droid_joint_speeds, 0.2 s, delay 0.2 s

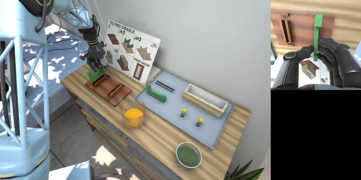R joints 24 35 9 97 -7 49 -48, 720 -204 127, -1 0 -100, 80 60 -1, 6, tips 0 -16 175, 30 14 178, 0 14 178, -30 14 178. Torso joints 516. Base. Camera -10 -265 756, 62 -13 -78, -25 -97 -4

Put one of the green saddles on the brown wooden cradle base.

[-0.01, 0.02, 0.00, 0.00, 0.00, -0.02, 0.01, 1.00, 0.000, 0.000, 0.000, 0.000, 0.000, 0.000, 0.000, 0.000, 0.000, 0.000, 0.000, 0.000, 0.000, 0.000, 0.000, 0.00]
